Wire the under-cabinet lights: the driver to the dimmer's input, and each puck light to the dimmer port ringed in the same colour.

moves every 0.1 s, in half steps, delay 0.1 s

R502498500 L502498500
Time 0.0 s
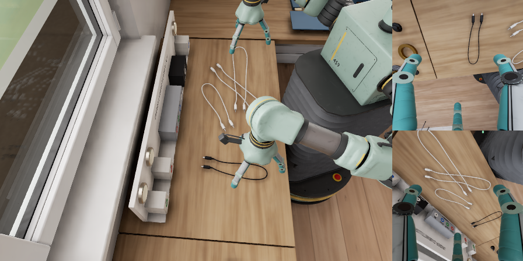C560 R538670441500600501529501404142t500418647i571541647m429541647e544637506 L533678318501600500471500596142t500582647i571459647m429459647e600629298

B502504500
B506515500
B511529500
B515542500
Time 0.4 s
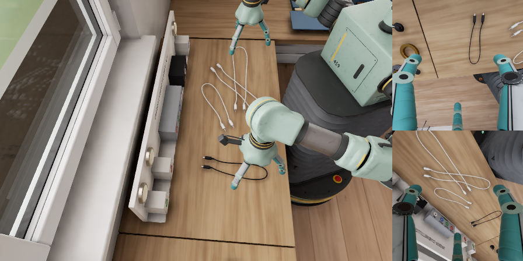C560 R538671438500600500529500404142t500418647i571541647m429541647e544637504 L532677316501600499471501596142t500582647i571459647m429459647e600629295

B519550500
B520554500
B520553500
B518547500
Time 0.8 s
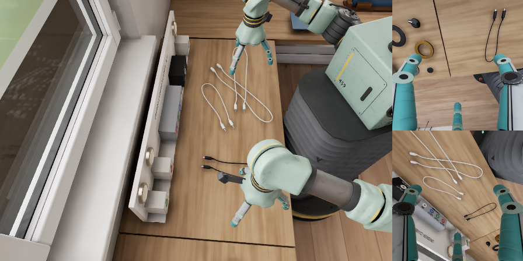C560 R536671413500600501529501404142t500418647i571541647m429541647e543637481 L531679290501600500470500596142t500582647i571459647m429459647e598629273

B514536500
B509523500
hold
hold
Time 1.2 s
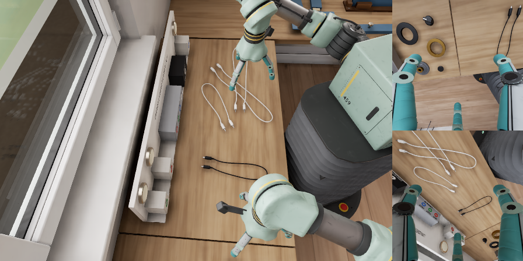C560 R535670398500600501529501404142t500418647i571541647m429541647e542637465 L530678275501600500471500596142t500582647i571459647m429459647e597629256

hold
hold
L502502492
hold
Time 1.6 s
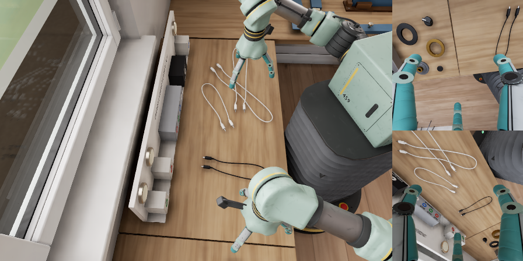C560 R535670400500600500529500404142t500418647i571541647m429541647e542637465 L530678277501600499471501596142t500582647i571459647m429459647e597629256

hold
hold
hold
hold
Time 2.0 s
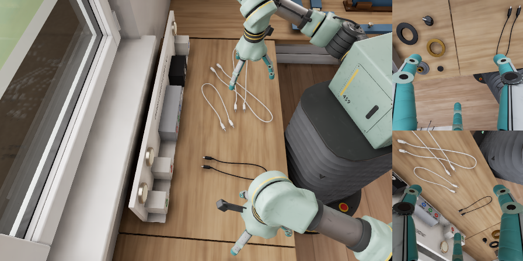C560 R535671399500600501529501404142t500418647i571541647m429541647e542637465 L530678276501600500471500596142t500582647i571459647m429459647e597629256

hold
R500502496t500501500i499500500m501500500
R490524476500500504500t500509500i492496500m508496500
R478552454502498508500t500512500i490494500m510494500
R468572438502496512500t500511500i491494500m509494500
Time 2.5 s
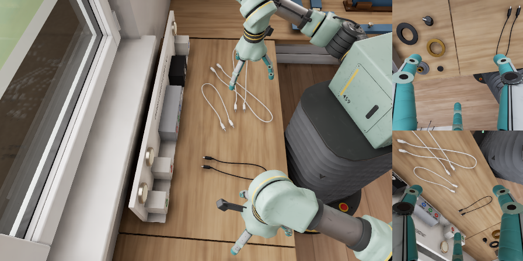C560 R534672398499600501529501404135t500424647i565538647m435538647e540639462 L530678277501600500471500596142t500582647i571459647m429459647e597629256

R464582430502496514500t500507499i491495499m509495499
R464586428502498514500t500506500i491495500m509495500
R464586428502498514500t500505500i491495500m509495500
R462586428502498514500t500506500i490494500m510494500
